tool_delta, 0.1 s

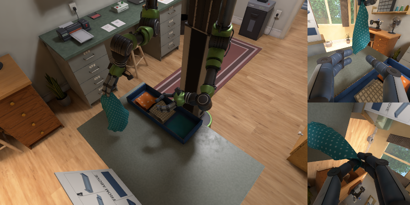R -260 622 594, -48 67 -57, -12 -69 -71, 0, tips 0 -6 146, 12 5 147, -12 3 148. L -24 761 624, -97 18 -15, -15 3 99, 32, tips 0 25 146, 12 -23 147, -12 -24 146. Base. Camera 950, -5 77 64, 100 7 0

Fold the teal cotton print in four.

R504501484500500521500t500511495i500491496m500491496 L500500500t500500500i500500500m500499500 B500500500
